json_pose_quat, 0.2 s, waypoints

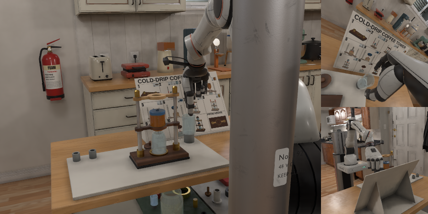R 806 -174 161, 0 0 -100, 94 -34 0, 55, tips 21 14 176, 21 119 178, 8 62 105, -14 57 93, -31 55 85. Camera -254 313 466, 92 -31 -25, -33 -94 -4
{"arm": {"position": [0.806, -0.174, 0.161], "rotation": [0.000, -0.819, -0.574, 0.000], "gripper": 0.055, "thumb": [0.021, 0.014, 0.176], "index": [0.021, 0.119, 0.178], "middle": [0.008, 0.062, 0.105], "ring": [-0.014, 0.057, 0.093], "little": [-0.031, 0.055, 0.085]}}

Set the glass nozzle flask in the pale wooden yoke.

{"arm": {"position": [0.807, -0.173, 0.148], "gripper": 0.047, "thumb": [0.021, 0.019, 0.176], "index": [0.021, 0.114, 0.178], "middle": [0.008, 0.062, 0.106], "little": [-0.030, 0.055, 0.085]}}
